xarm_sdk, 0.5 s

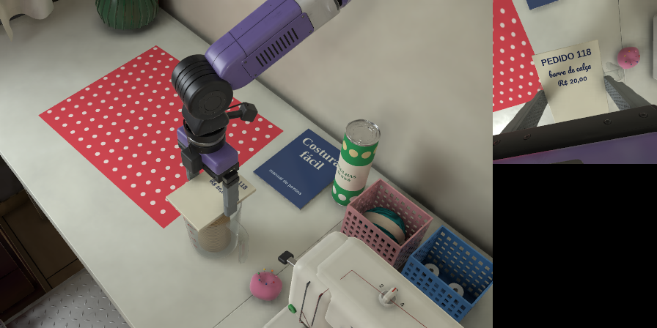R 282 -241 177, 0 0 -100, 1 -100 0, 100. Camera -41 -705 954, 42 47 -78, 75 -66 0
arm.set_servo_cartesian([282.0, -240.6, 176.8, 179.9, 0.1, 0.5])
arm.set_gripper_position(769)

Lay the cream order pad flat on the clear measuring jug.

arm.set_servo_cartesian([281.0, -241.8, 168.7, 179.9, 0.0, 0.5])
arm.set_gripper_position(724)
